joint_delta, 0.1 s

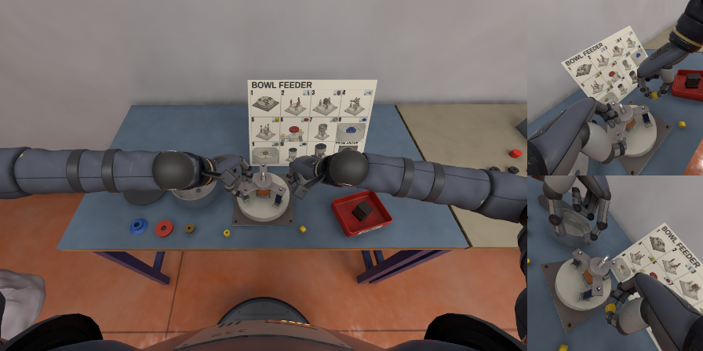R joints 61 48 -86 121 36 -59 51, 465 -99 135, 0 0 -100, 86 52 0, 9, tips 15 33 124, 24 58 125, 5 56 125, -10 43 56, -22 42 51. L joints 77 48 -101 127 35 -49 82, 442 56 176, -6 -29 -95, -93 36 -5, 31, tips 15 -24 124, 24 -70 126, 7 -70 126, -10 -41 64, -22 -39 58. Torso joints 798. Base. Head 0 55. Camera 122 1 678, 57 0 -82, 0 -100 0

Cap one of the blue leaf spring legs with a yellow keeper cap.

R502421509495456392612491t501515495i498492497m500493497r500500500l501499501 L427584504510455617524501t500500500i500500500m500499500r500500501l501500502 B500500500
